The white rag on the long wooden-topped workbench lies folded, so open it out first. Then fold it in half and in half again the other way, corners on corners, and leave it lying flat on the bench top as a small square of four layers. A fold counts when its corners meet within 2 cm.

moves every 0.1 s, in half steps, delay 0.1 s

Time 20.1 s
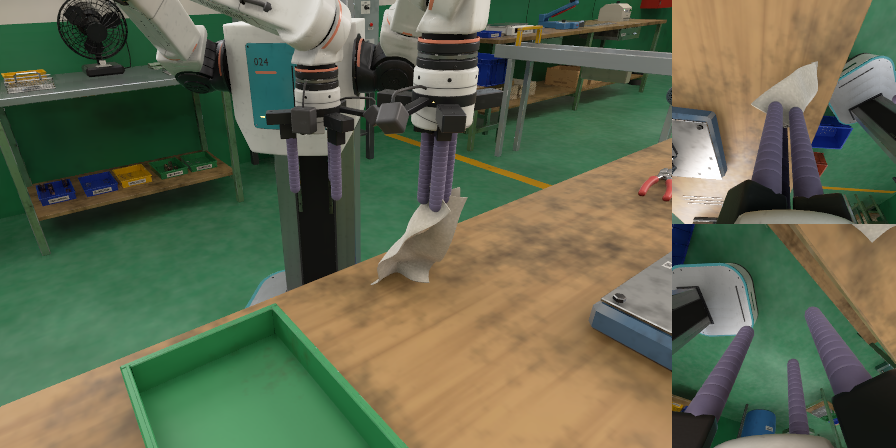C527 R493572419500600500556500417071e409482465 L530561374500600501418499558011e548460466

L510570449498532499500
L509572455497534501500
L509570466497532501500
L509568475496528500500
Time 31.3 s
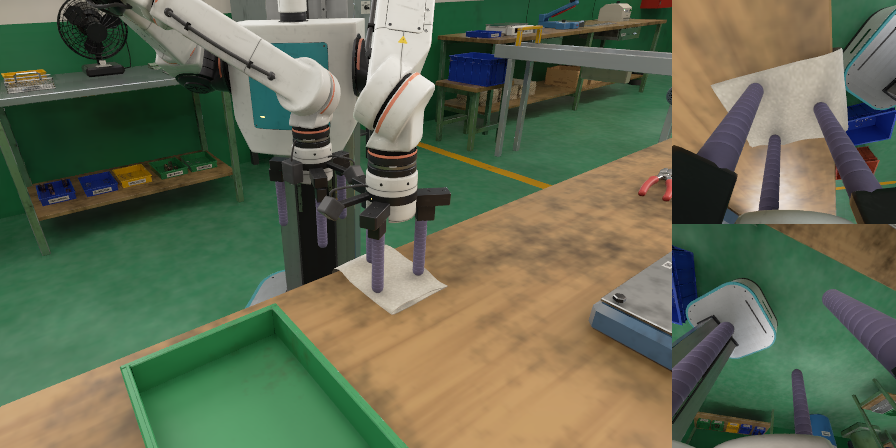C527 R489597434500600500521500402116e407487462 L517593387500600500447500585070e533463460

hold
L498500503
hold
hold
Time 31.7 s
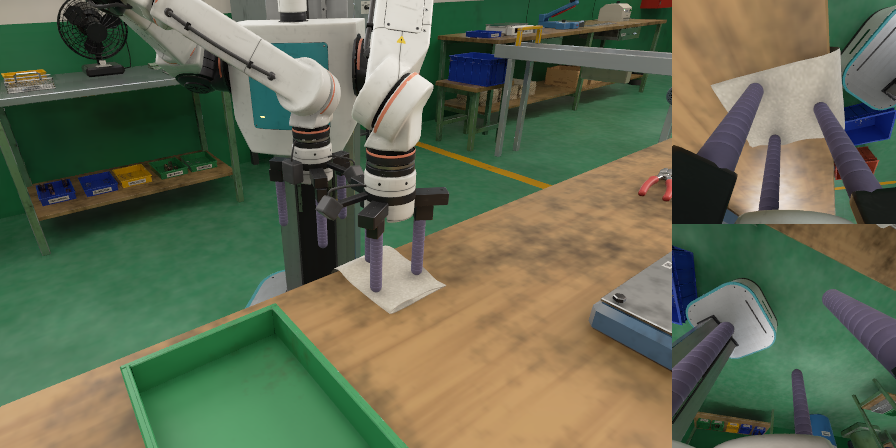C527 R489597434500600500521500402116e407487462 L517593388500600500447500585070e533463460

hold
hold
hold
hold
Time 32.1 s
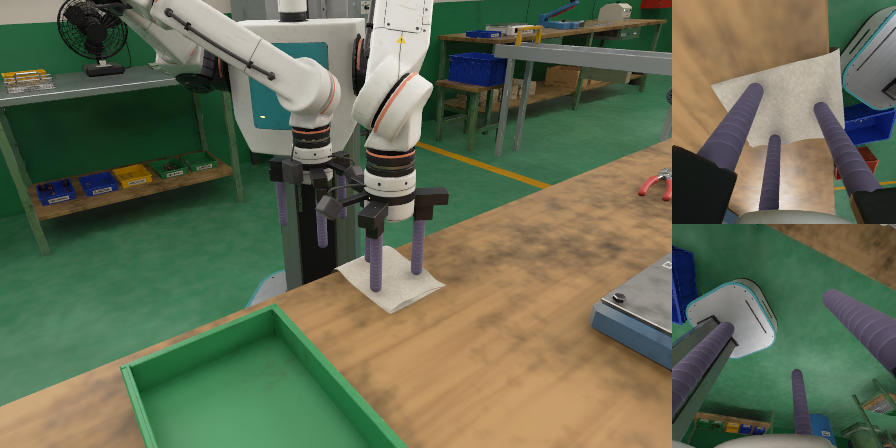C527 R489597434500600500521500402116e407487462 L517593388500600500447500585070e533463460

hold
hold
R498488499500494500489 L502500497
R498476499500488500477 L506500490
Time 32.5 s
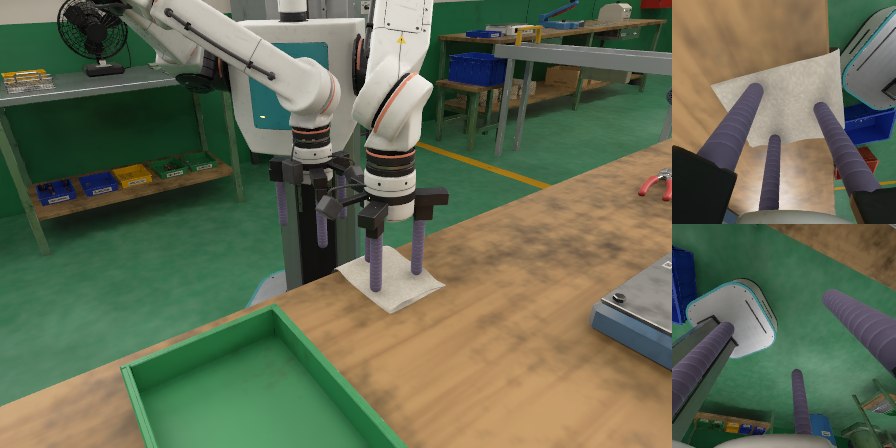C527 R489597434500600500521500402116e407487462 L517593388500600500447500585070e533463460

R497466496500486500500 L511500481500498500500
R498462492500486500467 L515500474
R498460487500486500500 L516500470
R499460486500486500488 L518500467500498500500
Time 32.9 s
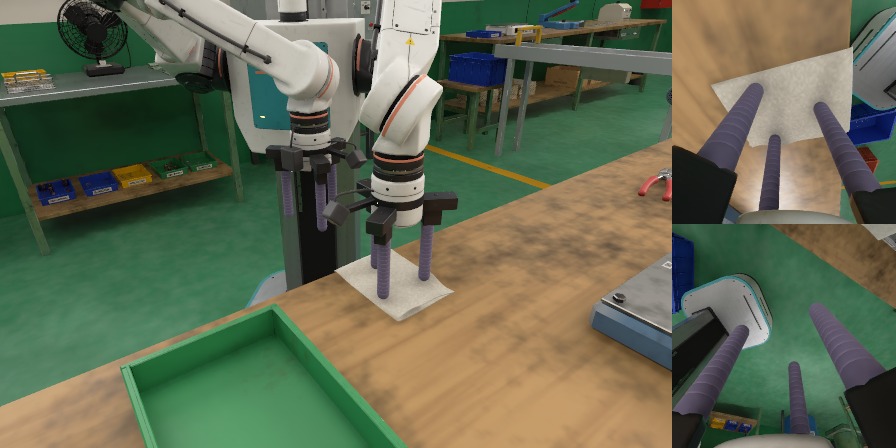C527 R489590432500600500531500405082e405485463 L520593383500600500446500584070e534465457

R501462482500486500500 L518500467
R503468479500486500500 L518500467
R507472474500486500500 L517500469
R512476470500486500500 L516500470500498500500
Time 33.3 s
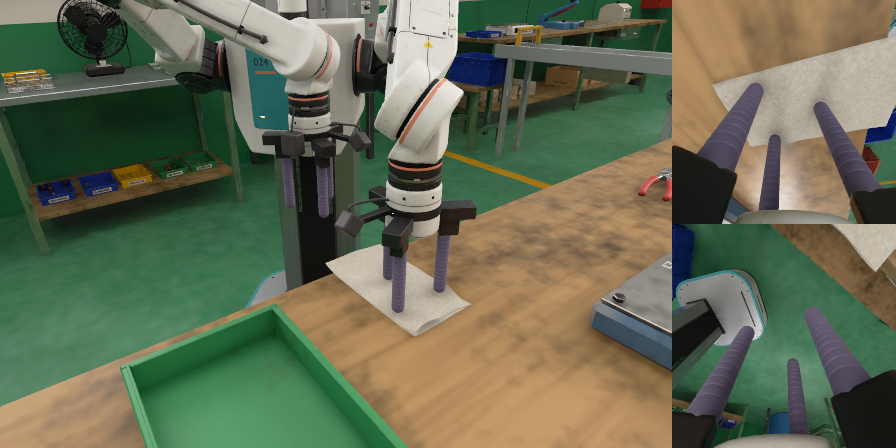C527 R489582427500600500542500409070e405483464 L524593375500600500445500584070e536468453

R515480469500486500500 L514500476
R515484469498486499500 L512500479
R512488475498486499500 L508500486
R508492482499486502500 L504500493
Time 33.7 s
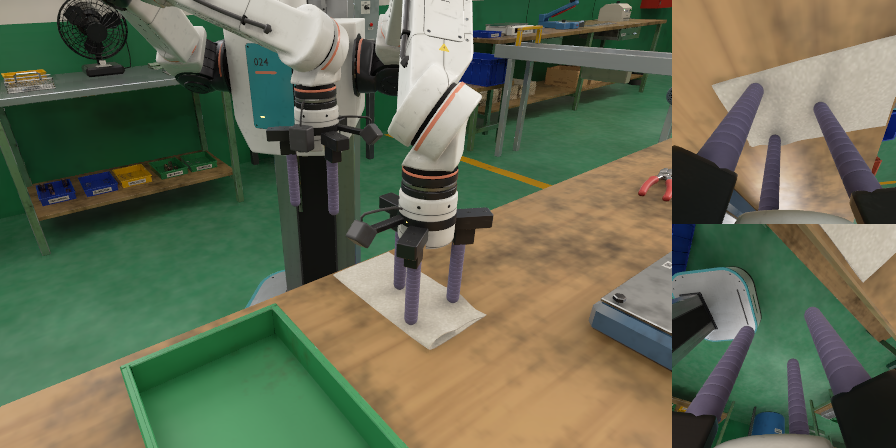C527 R493578420500600500551500414070e408484463 L527593370500600500445500583070e537472450

R504496493499492502500
R501498498
hold
hold
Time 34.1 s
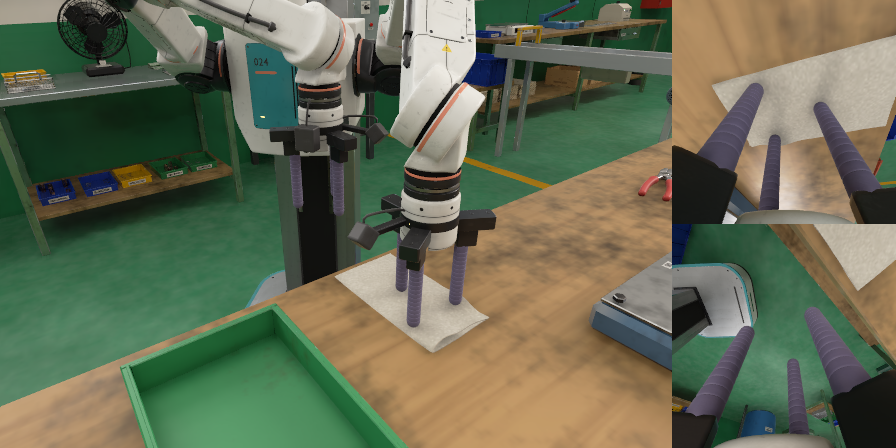C527 R494578418500600500556500417070e411485462 L527593369500600500445500583070e537472449

R512502486 L501484503
R526508466 L502468501
R540514449 L511462488
R547516439 L522466478
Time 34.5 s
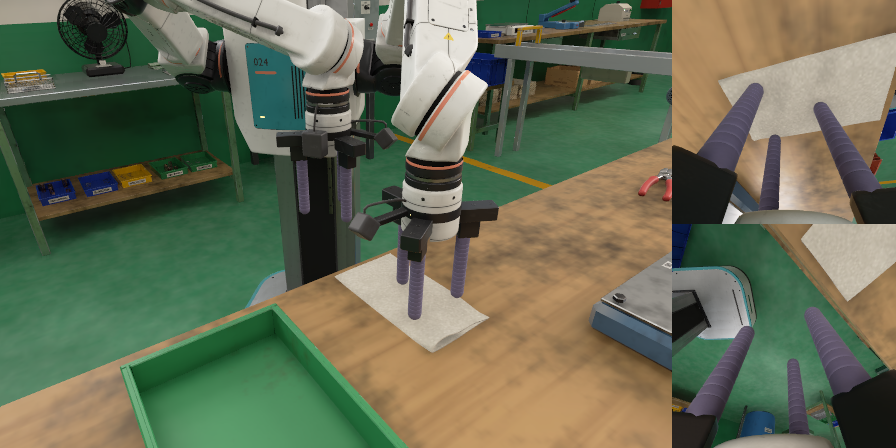C527 R498579413500600500556500417070e415487461 L527588369500600500445500583070e538471451

R550516434 L530476466500498500500
R548516438 L533486461
R540512449 L528494465
R527508464498498499500 L518496476
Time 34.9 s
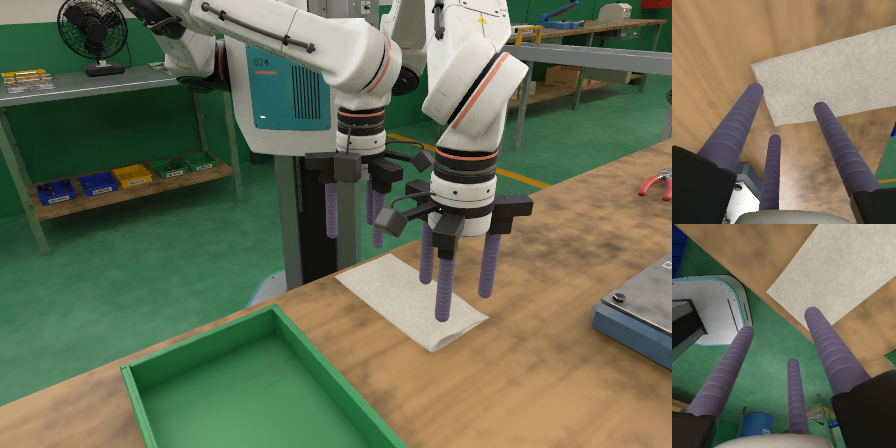C527 R509583399499600501556501417070e430497457 L534584361500600500444500583070e541473449

R511502483 L508494490
R502498497
L498498503
hold
